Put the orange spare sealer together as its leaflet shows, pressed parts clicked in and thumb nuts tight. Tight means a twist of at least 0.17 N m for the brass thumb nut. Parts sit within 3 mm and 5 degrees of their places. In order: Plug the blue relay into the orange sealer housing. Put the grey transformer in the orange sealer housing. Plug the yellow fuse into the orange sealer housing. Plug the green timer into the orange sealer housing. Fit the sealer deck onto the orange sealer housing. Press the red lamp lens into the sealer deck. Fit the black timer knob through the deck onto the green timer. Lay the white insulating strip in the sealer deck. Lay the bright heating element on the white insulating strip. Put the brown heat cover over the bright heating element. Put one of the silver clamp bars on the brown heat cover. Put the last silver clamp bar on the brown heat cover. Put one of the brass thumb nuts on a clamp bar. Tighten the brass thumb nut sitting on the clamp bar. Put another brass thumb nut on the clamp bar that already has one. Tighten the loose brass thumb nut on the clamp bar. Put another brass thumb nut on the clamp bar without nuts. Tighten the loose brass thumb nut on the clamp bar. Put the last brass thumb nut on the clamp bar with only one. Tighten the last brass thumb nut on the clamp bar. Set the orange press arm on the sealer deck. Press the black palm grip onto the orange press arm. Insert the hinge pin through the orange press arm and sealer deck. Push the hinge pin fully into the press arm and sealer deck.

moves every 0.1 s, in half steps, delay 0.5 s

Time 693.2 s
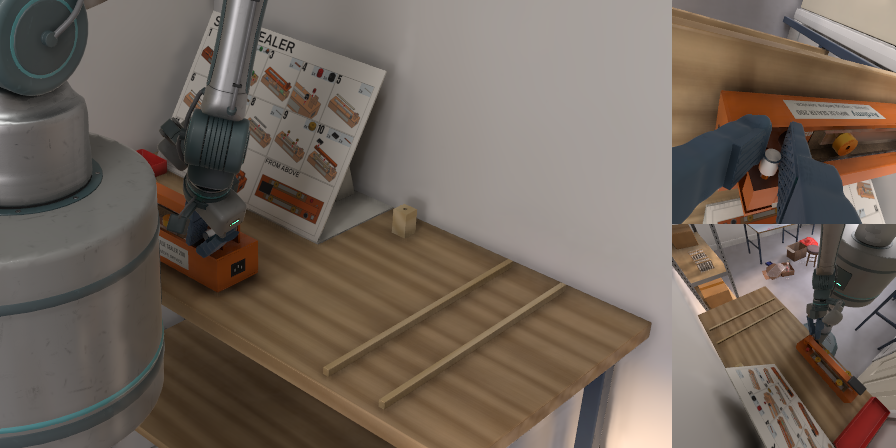C528 R453700617484585549433454558012e474551599

hold
R500498500
R502498501
R504496502
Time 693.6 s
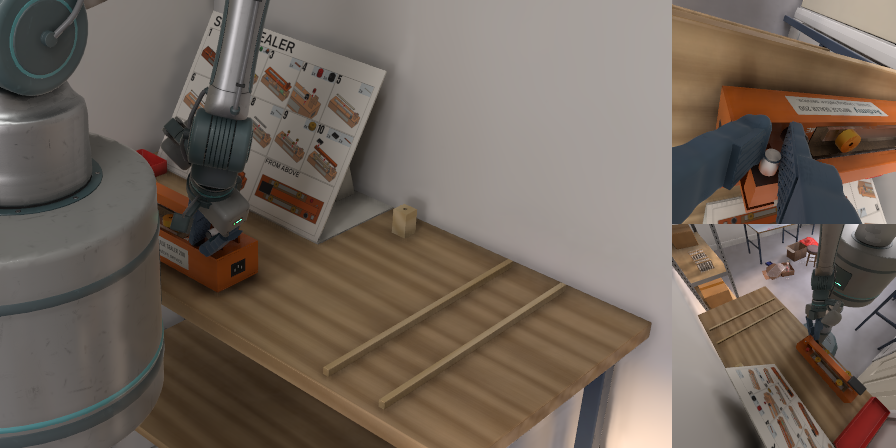C528 R454700618484585550433454558012e474551599

R504496502
R503498503
R505498504
hold
hold
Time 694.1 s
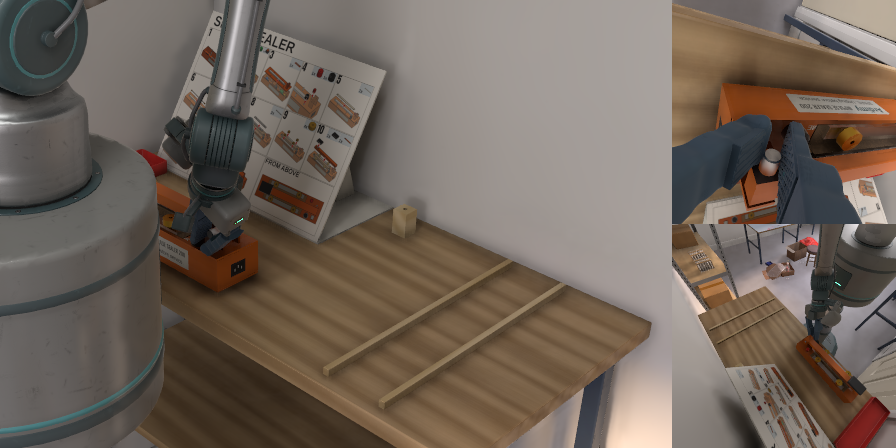C528 R454700619484585550433454558012e474551599

R503498504
R502498501
R500498500
R499498497
hold
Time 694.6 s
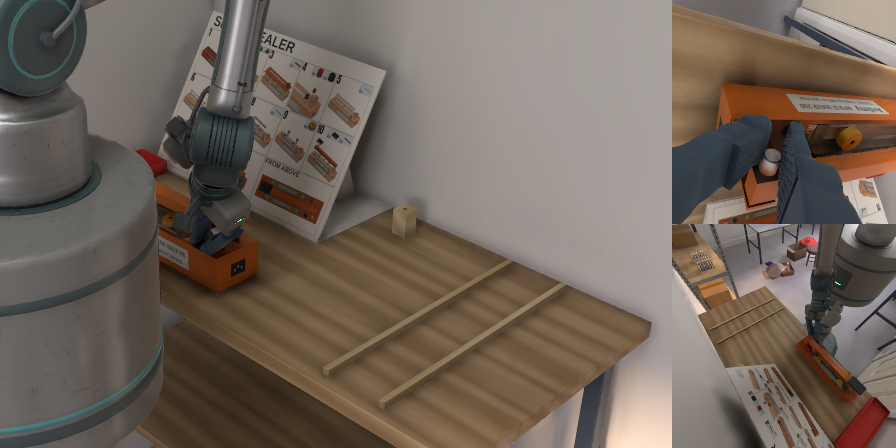C528 R454700619484586549433454558012e474551599

hold
R497498497
R495498496
hold
R497498497
hold
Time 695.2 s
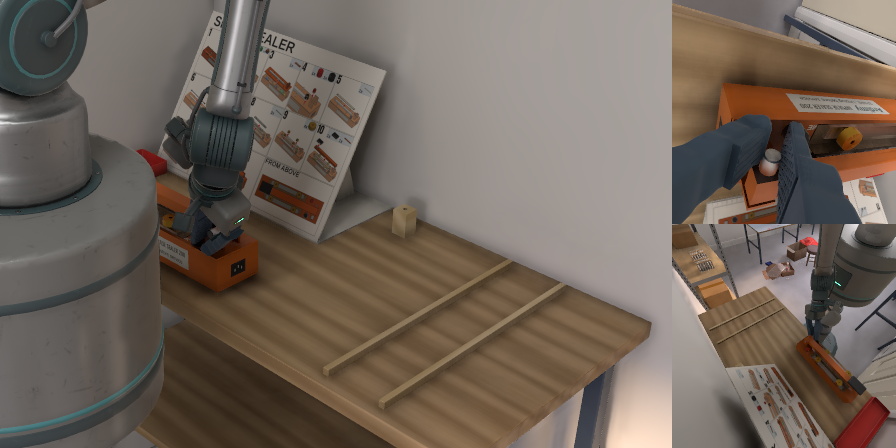C528 R454700619484585550433454558012e474551599

hold
R499498497500500500514
R499498497500500500510
hold
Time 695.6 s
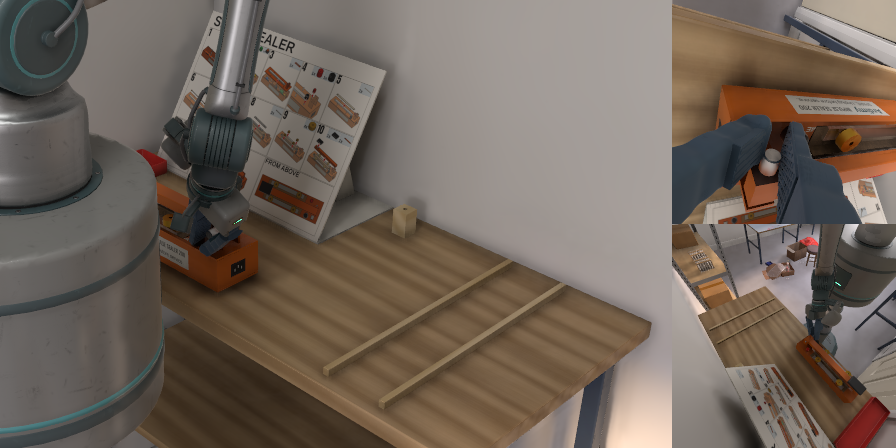C528 R454700618484585550433454558012e474551599

hold
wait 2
R499494497
R499492497
R498486495500500500507
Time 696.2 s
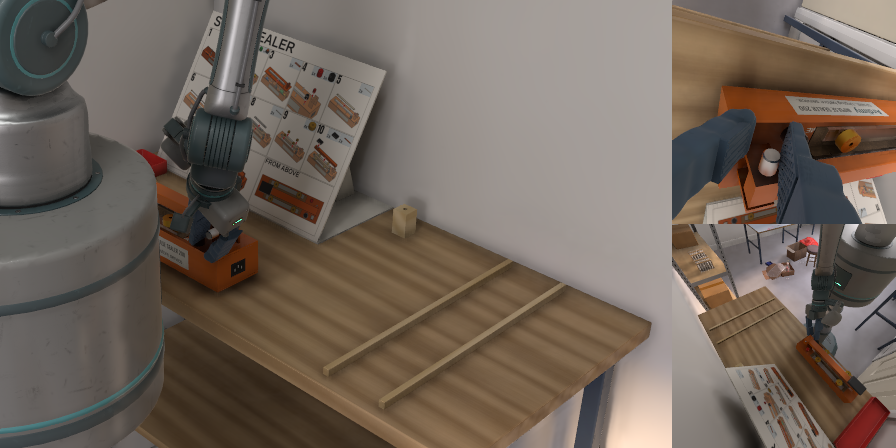C528 R454700618484585549433454558022e474551599

R501480489
R504472486499504502512
R507470485500508504500
R509474489499516508503
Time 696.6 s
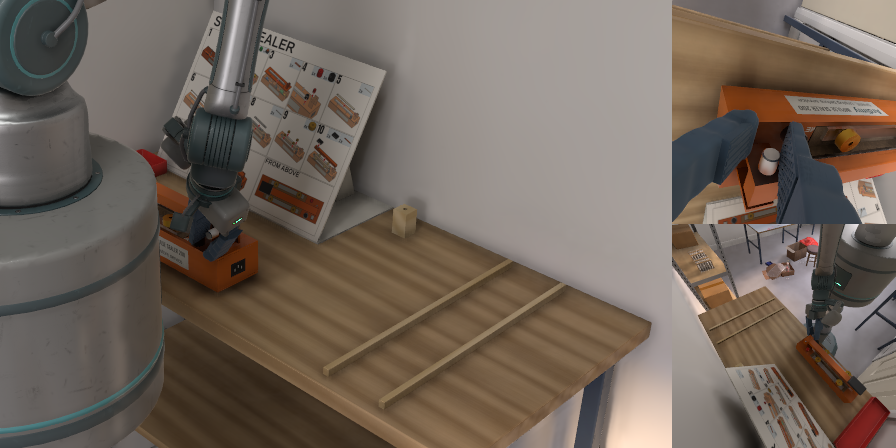C528 R454699618484585549433454558022e474551599

R510482496496524514500
R510488502495528518503
R511492504496530518500
R513492506496530515503
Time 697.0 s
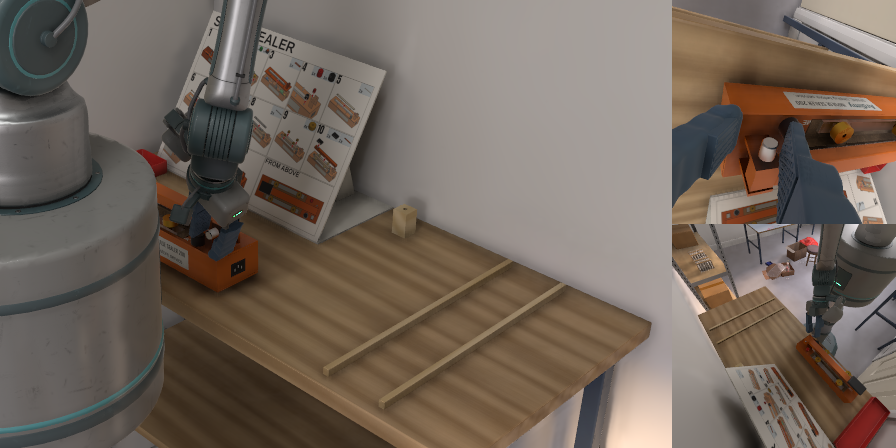C528 R454695617484586549435453560034e474547597

R511494504497532516500
R511494506497532516500
R512494505496530516500
R512492505495530516505
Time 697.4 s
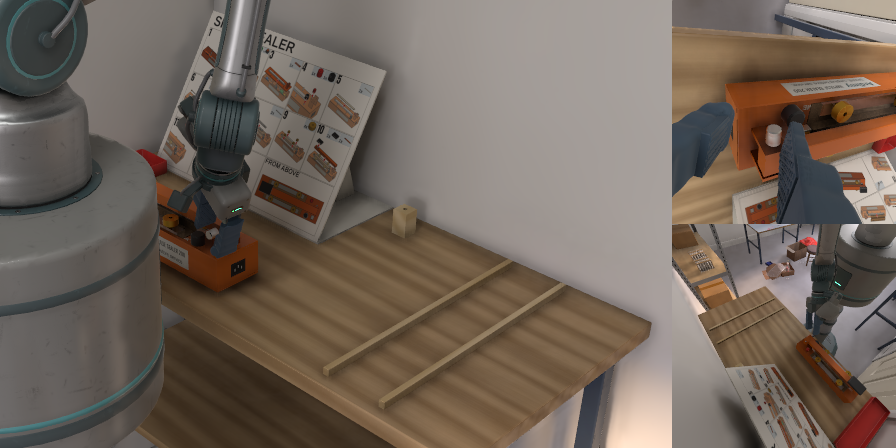C528 R457692616484585550453449572040e476543593

R512492504496530516500
R510492503497530516500
R511494505496530517500
R511494504495530517505
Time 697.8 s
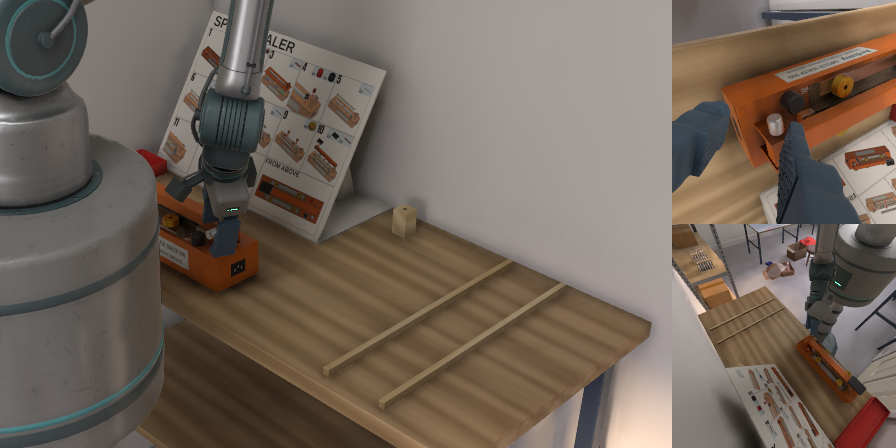C528 R460691618486585551477447582043e476542593

R511494506495530515500
R512492505496530516500
R510492505497530516500
R512492504497530516505
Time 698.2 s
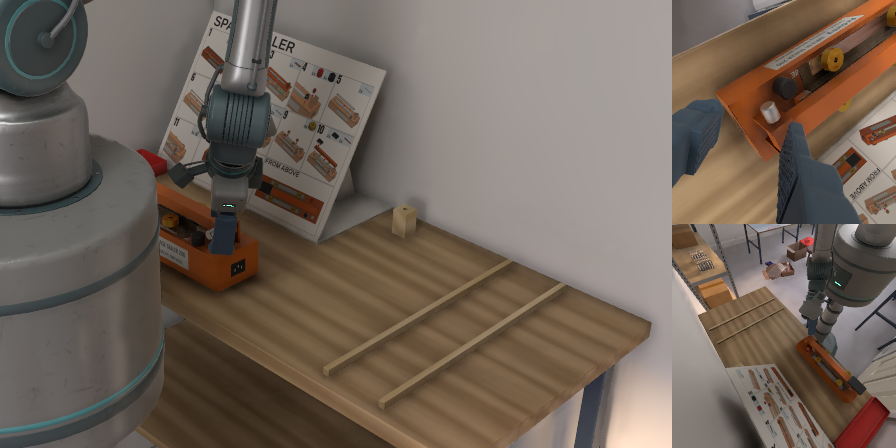C528 R462690619487585552499448585048e476541592

R511494504496530517500
R511494504495530516500
R512494505495530516500
R512494504496530517505
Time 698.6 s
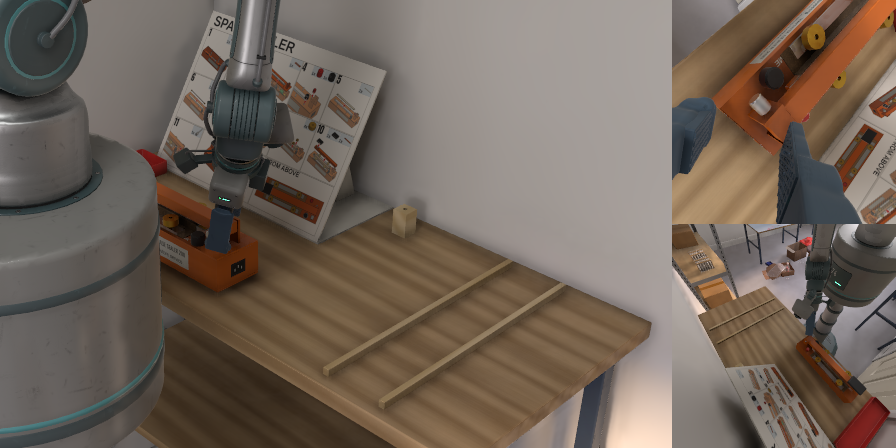C528 R465689621488585551527453584053e476540591

R511494505496530515500
R509496505497530515500
R509498508495530515500
R506506509496526513500
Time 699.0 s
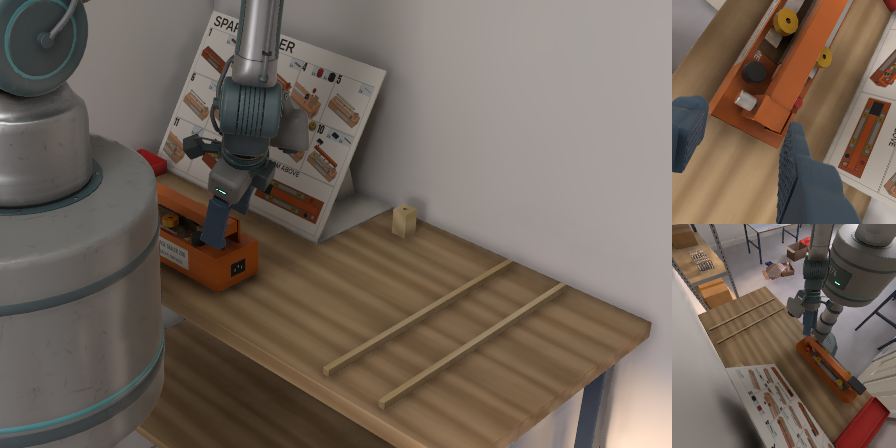C528 R467689622489585551547459578058e476539590

R498514509499516507500
R493520505500506503505
R495514503
R496506502500500500500
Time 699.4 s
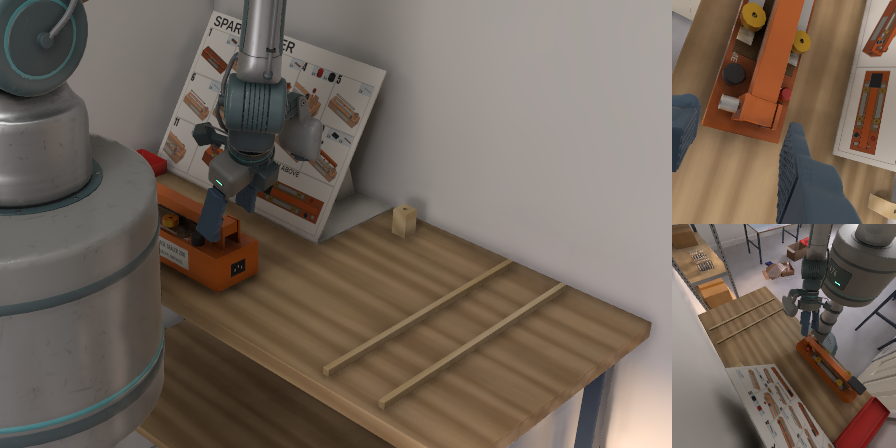C528 R469688623490586551570469565063e476538590

R496500499500500500497
hold
R500498497
hold
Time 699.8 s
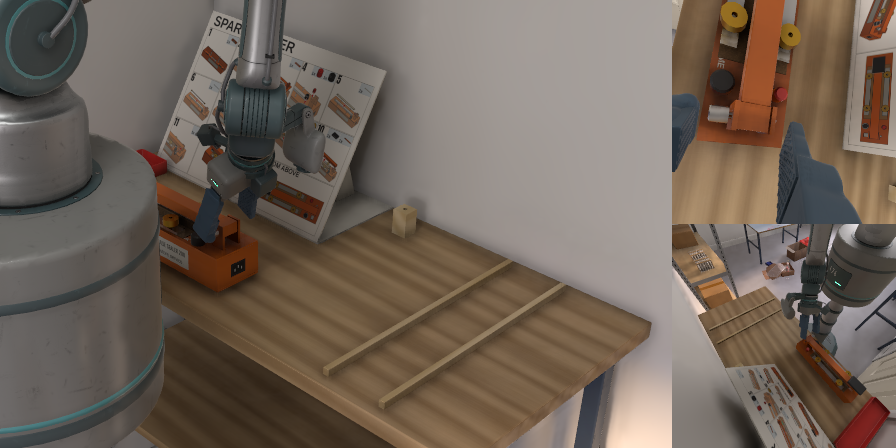C528 R469691625491586551575473560068e475541592

hold
hold
R498500499
R497502500
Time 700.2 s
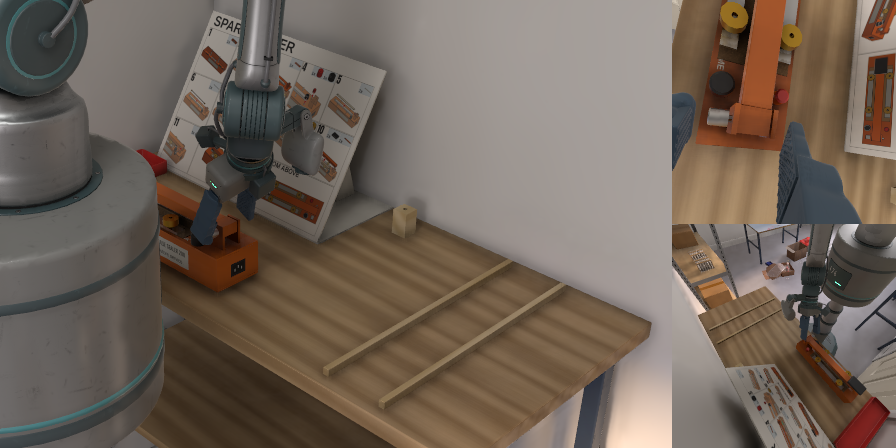C528 R469692625491586551575473560065e475542593

R496504499
R496504499
R496506499
R496506502500500500503
R496504499
R494502498500500500497
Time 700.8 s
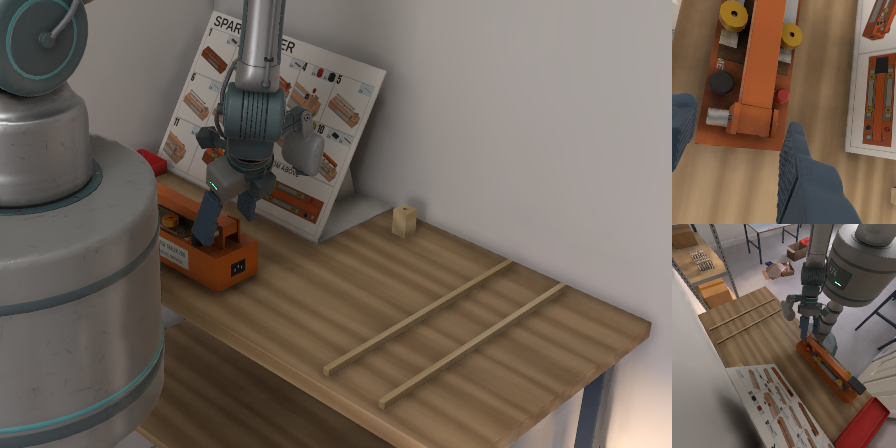C528 R469693626491586551575473560065e475543593

hold
R495500496
hold
hold
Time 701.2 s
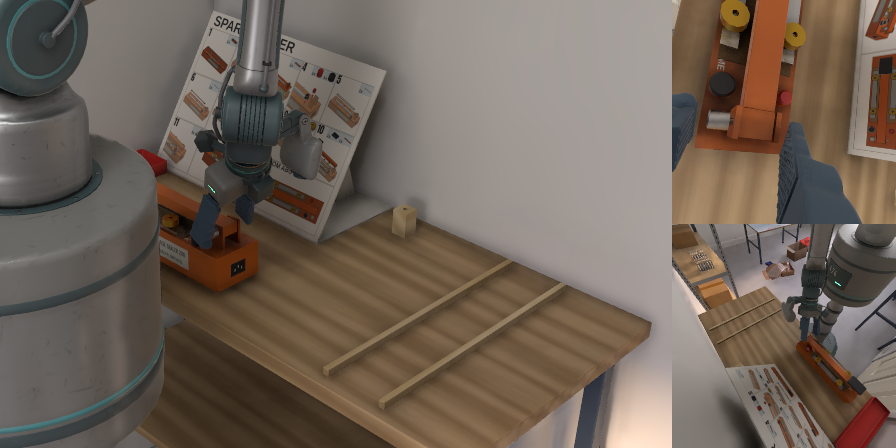C528 R468694626491586551575473560065e475544594

hold
hold
hold
R500498497500500500492
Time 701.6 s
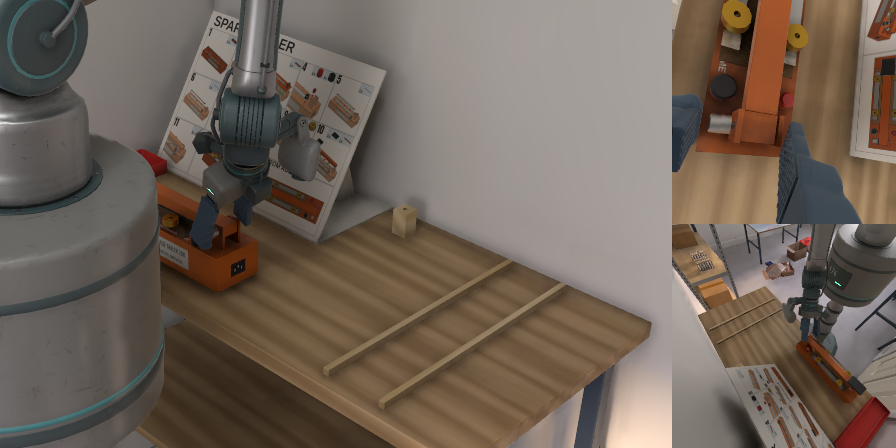C528 R467695626491586551575473560062e475545595

hold
hold
hold
R498498499500500500495
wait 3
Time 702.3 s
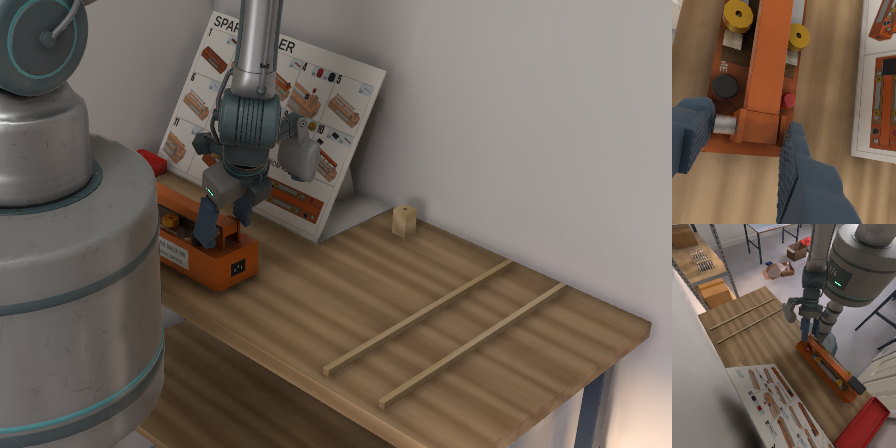C528 R467695626491586551575473560054e475545595

R498498499501500498490
hold
hold
hold
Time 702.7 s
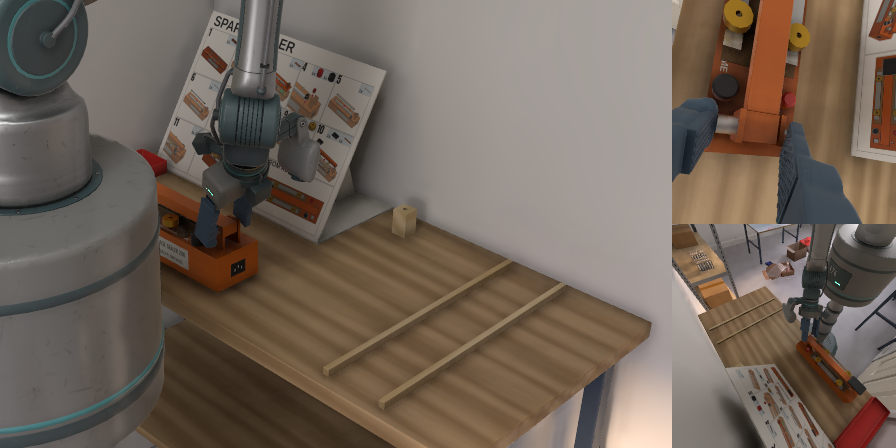C528 R467695626491586550575473560052e475545595

hold
hold
hold
hold
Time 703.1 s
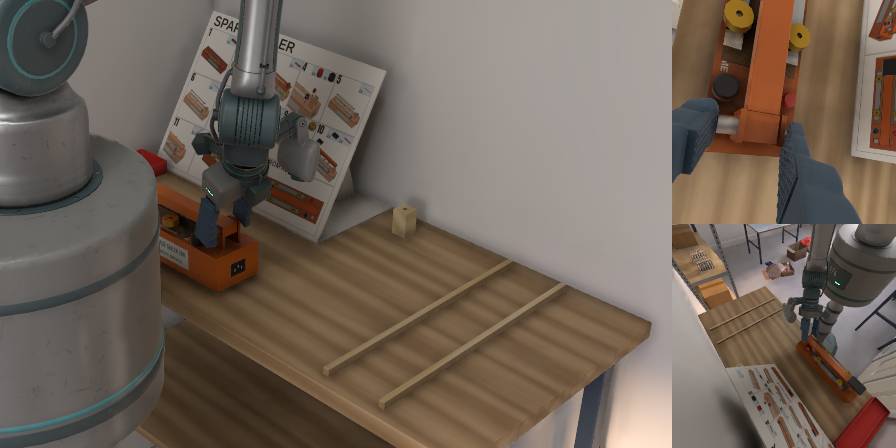C528 R467695625491586550575473560051e475545595

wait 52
R500498500501502498515
R500498500501502498511
hold
R498498499
R500498497500500500487
hold
R503496500500500500511
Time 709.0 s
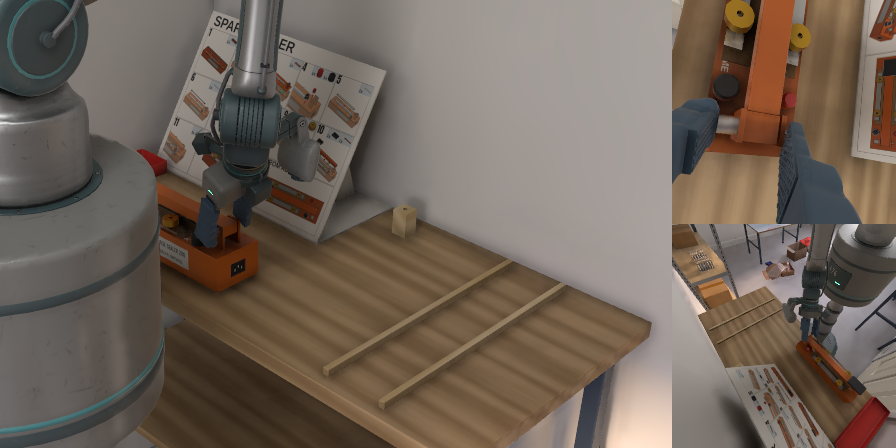C528 R467695625490586550575473560051e475545595

R503496502
R506498505502500501516
R502500504498498503500
R500502503495496506500
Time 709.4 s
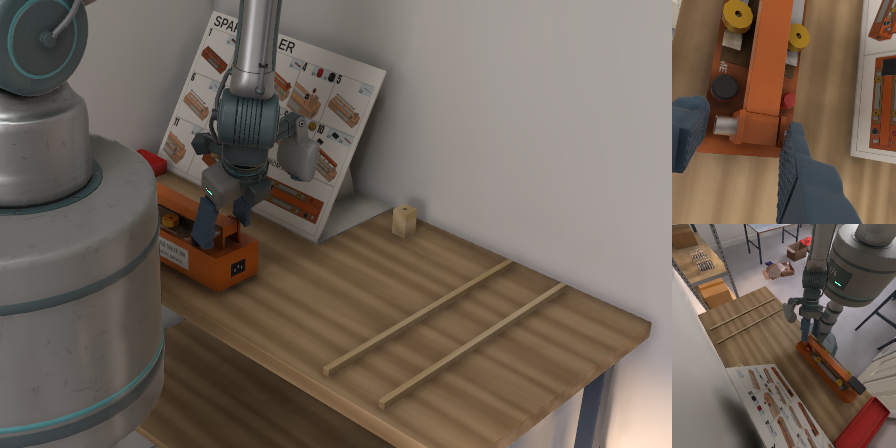C528 R467695626491586550575473560052e475545595

R496502502492494507500
R496504499491494508500
R497504500491494508500
R498506499492494509500
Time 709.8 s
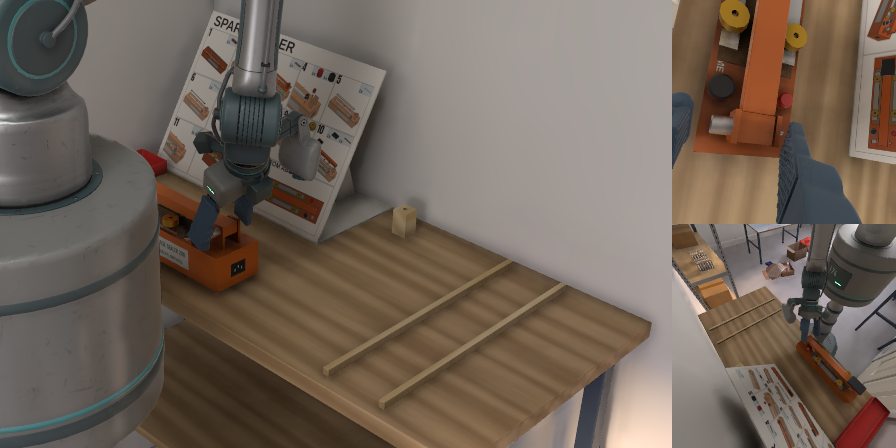C528 R468695627490586550575473560068e475545595

R498504499493496508500
R498502496493496505500
hold
R499498499
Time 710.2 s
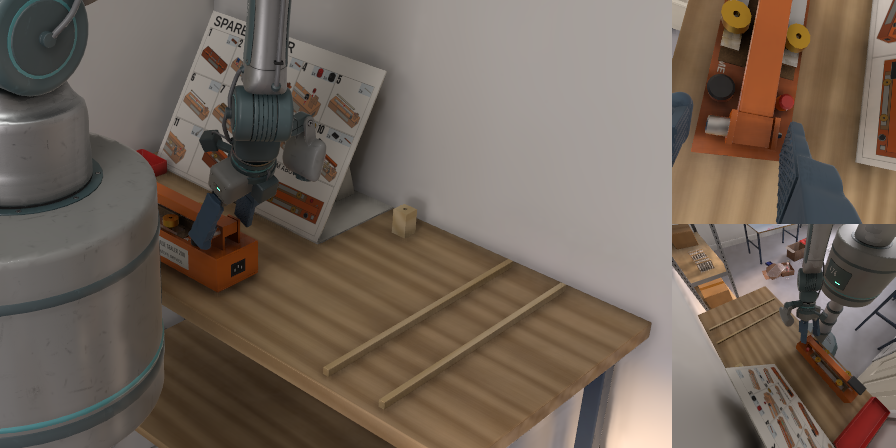C528 R468696627484588545574481565068e475545595

R499498499
hold
hold
R497498497
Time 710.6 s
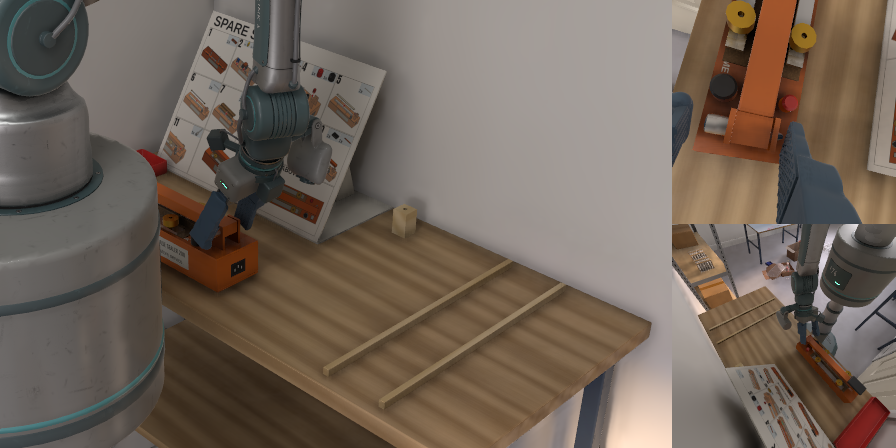C528 R468697627478589540572487568068e476545594

R496498496
R494498495
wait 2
R498498496
hold
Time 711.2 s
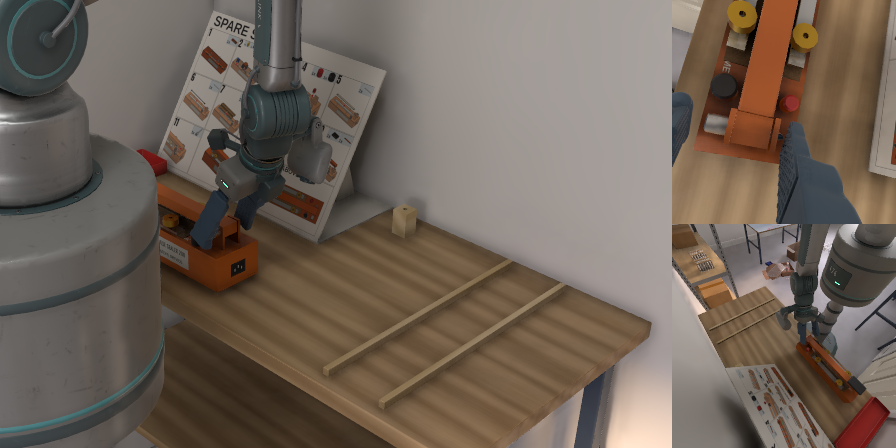C528 R467697627478589540572488568068e475545595

hold
R499496499
hold
R501494499504502498500
R503492497507504496503
R501490496508506494503
